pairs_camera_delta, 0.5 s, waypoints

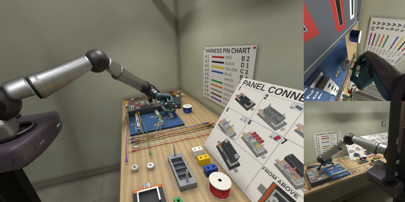R 111 65 800, 22 80 -56, 98 -18 12, 0, tips 17 38 106, 19 54 109, 7 45 62, -10 43 56, -22 41 51. Base. Camera 405, -12 -93 -35

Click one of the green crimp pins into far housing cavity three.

position x=+1 y=-12 z=-9 rotation rx=+2.9 ry=-0.6 rz=+0.5 grip=+7 thumb thumb_x=+0 thumb_y=-7 thumb_z=+1 index index_x=-1 index_y=+9 index_z=-1 middle middle_x=+0 middle_y=-2 middle_z=+7 ring ring_x=+0 ring_y=-3 ring_z=+3 little little_x=+0 little_y=-2 little_z=+5 | base forward=+0 left=+0 turn_left=+0.0
